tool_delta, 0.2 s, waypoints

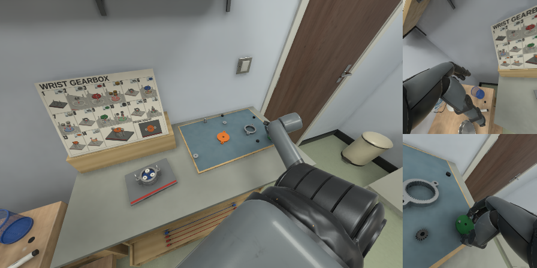R 415 570 547, 3 100 1, 49 -2 87, 40, tips 17 17 123, 26 77 125, 6 70 123, -13 40 59. L -438 170 120, 0 100 0, 88 0 -47, 96, tips 17 13 122, 29 -106 123, 6 -107 125, -18 -107 121. Base. Head -38 45. Camera 602, 0 71 71, 100 0 0

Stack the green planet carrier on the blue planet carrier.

R507498481500500496484t502515498i499490498m500496499r500500499 L500500500500500500500 B500500500
